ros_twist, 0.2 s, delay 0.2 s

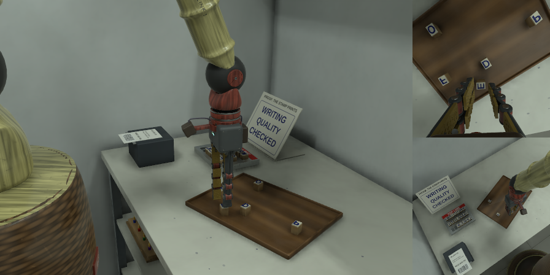R 475 151 56, 0 0 -100, 12 -99 1, 28. Base. Camera 330 -682 531, 11 92 -37, 99 -13 0

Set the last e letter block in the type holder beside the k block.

twist: {linear: {x: 0.001, y: 0.001, z: -0.035}, angular: {x: 0.00, y: 0.00, z: 0.00}}
gripper: {position: 0.009}
cmd_vel: {linear: {x: 0.000, y: 0.000}, angular: {z: 0.00}}
